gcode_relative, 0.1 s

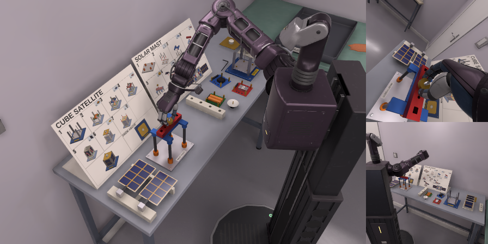R 453 -114 185, 0 -1 -100, 66 75 -1, 23, tips 12 22 104, 20 58 106, 5 58 105, -8 34 54, -18 33 49. Base. Camera 347 788 1099, 4 -70 -71, -100 -6 0

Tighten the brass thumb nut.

G91 G1 X-0.4 Y0.1 Z-0.1 A-0.1 B0.1 C-8.3 S7.5
M100 (ring) 0.0 0.0 -1.0
M100 (little) 0.9 0.0 -1.0
